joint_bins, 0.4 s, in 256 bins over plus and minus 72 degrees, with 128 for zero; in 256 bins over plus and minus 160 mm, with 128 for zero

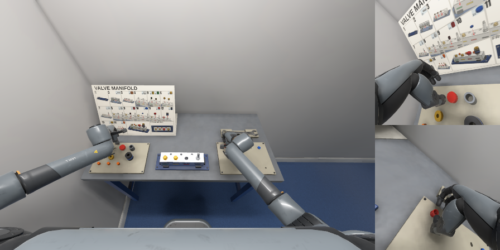R joints 4 25 -28 87 4 -47 35, 554 -235 16, -1 0 -100, 100 0 -1, 12, tips 17 26 107, 26 66 108, 6 44 75, -13 40 66. L joints 15 68 -51 101 16 -54 90, 542 394 101, 1 0 -100, -86 -50 -1, 38, tips 16 -19 123, 26 -74 125, 6 -74 125, -13 -41 66. Torso joints 867. Base. Head 0 52. Camera 126 0 752, 62 0 -78, 0 -100 0

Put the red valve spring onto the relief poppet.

128 127 128 126 127 130 128 21 128 131 128 128 125 127 128 127 127 128 128 127 128 128 128 128 128 128 128 103 128 128 128 128 128 128 128 128 128 128 128 128 128 128 128 128 128 128
